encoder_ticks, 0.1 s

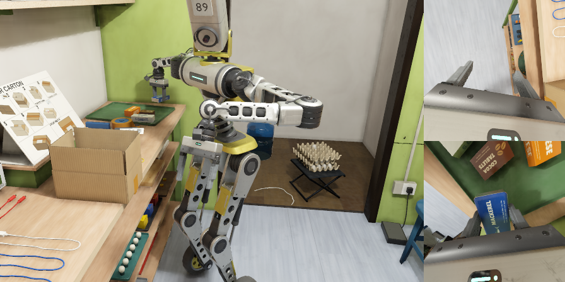R joints 89 142 -103 73 95 -77 -89, -94 -691 99, 0 0 -100, 33 -94 0, 58. L joints 41 86 -40 124 66 -80 63, 407 398 179, 38 17 -91, 42 -91 1, 90. Torso joints 438. Base. Camera 917 1138 675, -57 -73 -38, -79 61 1
3063,3666,874,2881,3126,1171,1036,58,2515,3026,1592,3458,2803,1133,2763,90,438,0,0,2048

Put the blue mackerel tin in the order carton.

3033,3676,907,2960,3129,1158,1095,52,2514,3027,1592,3458,2803,1134,2762,90,438,0,0,2048
